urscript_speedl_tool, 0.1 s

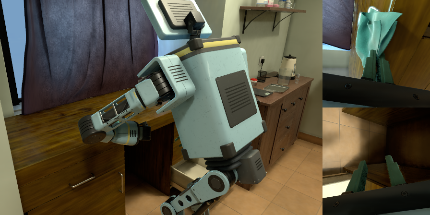R 143 794 1454, -70 70 15, -65 -71 28, 36. L -210 632 1260, -69 31 65, 23 95 -21, 5. Base. Camera 1399, 1 36 93, 100 -4 0

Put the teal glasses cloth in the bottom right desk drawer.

speedl(in_tool([0.000, 0.000, 0.000, 0.00, 0.00, 0.00]), a=5) # right
rq_move(172) # right
speedl(in_tool([-0.002, -0.027, -0.012, -0.12, 0.00, -0.02]), a=5) # left
rq_move(244) # left
set_base([0.000, 0.000, 0.00])
